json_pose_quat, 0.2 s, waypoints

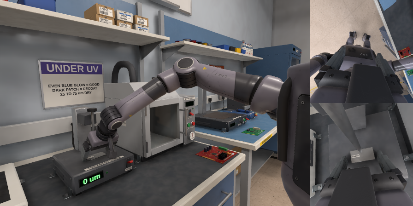R 617 -471 94, 46 -46 -76, -71 -70 -1, 90. L 279 -2 505, 0 0 -100, 0 -100 0, 94. Camera 368 177 365, 3 -99 -12, -100 -2 -3
{"right": {"position": [0.617, -0.471, 0.094], "rotation": [0.130, 0.864, -0.365, 0.322], "gripper": 0.090}, "left": {"position": [0.279, -0.002, 0.505], "rotation": [0.002, 1.000, 0.001, 0.001], "gripper": 0.094}}

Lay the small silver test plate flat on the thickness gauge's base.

{"right": {"position": [0.613, -0.471, 0.101], "gripper": 0.091}, "left": {"position": [0.280, -0.002, 0.505]}}
